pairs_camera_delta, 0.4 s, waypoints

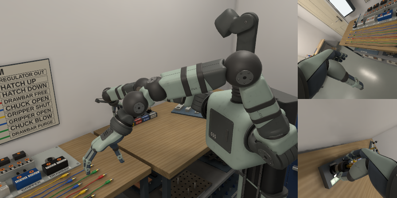R -192 105 1547, 3 95 32, 40 -31 86, 41, tips 13 12 105, 20 66 106, 5 66 105, -8 34 55. L -127 187 724, 3 94 35, 94 -14 30, 81, tips 13 10 103, 18 -89 104, 3 -89 105, -11 -90 102. Base. Camera 1579, -3 -94 -35

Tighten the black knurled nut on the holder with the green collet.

R: position x=+0 y=-1 z=-4 rotation rx=-0.5 ry=-40.1 rz=-14.5 grip=+1 thumb thumb_x=+0 thumb_y=+0 thumb_z=+0 index index_x=+0 index_y=+0 index_z=+0 middle middle_x=+0 middle_y=-1 middle_z=+0 ring ring_x=+0 ring_y=+0 ring_z=+0 | L: position x=+1 y=+0 z=+0 rotation rx=+0.0 ry=+0.0 rz=+0.1 | base forward=+0 left=+0 turn_left=+0.0
